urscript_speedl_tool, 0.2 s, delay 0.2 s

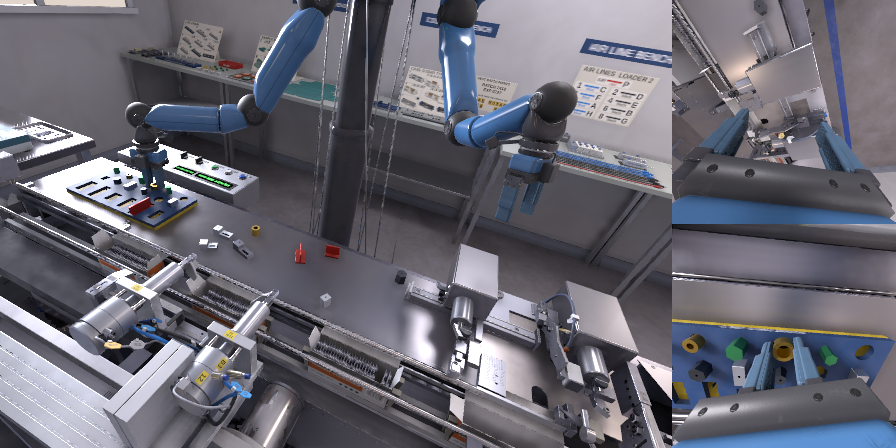R -524 586 946, 0 100 -1, 99 0 -14, 28. L 436 338 592, 3 98 -21, 82 10 56, 94. Base. Camera 1523, 7 58 81, 99 -12 0

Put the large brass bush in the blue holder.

speedl(in_tool([0.000, 0.000, 0.000, 0.00, 0.00, 0.00]), a=5) # right
rq_move(149) # right
speedl(in_tool([0.000, 0.000, 0.000, 0.00, 0.00, 0.00]), a=5) # left
rq_move(0) # left
set_base([0.000, 0.000, 0.00])
